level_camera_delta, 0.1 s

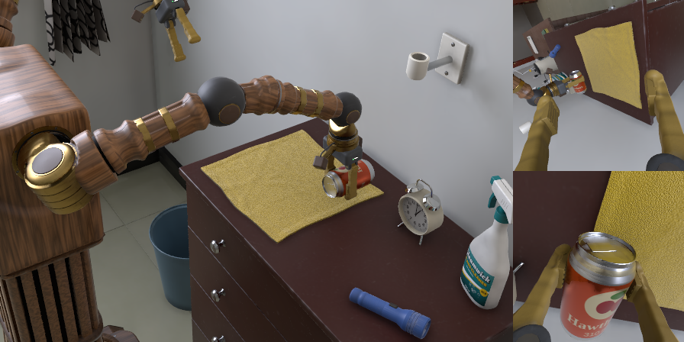R 224 1003 1239, 6 100 3, -56 1 83, 61. L -147 812 1519, 42 67 -62, -38 74 55, 100. Camera 1943, 2 62 79, 100 -3 0

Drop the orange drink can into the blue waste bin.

R464455519502500501494 L499500500
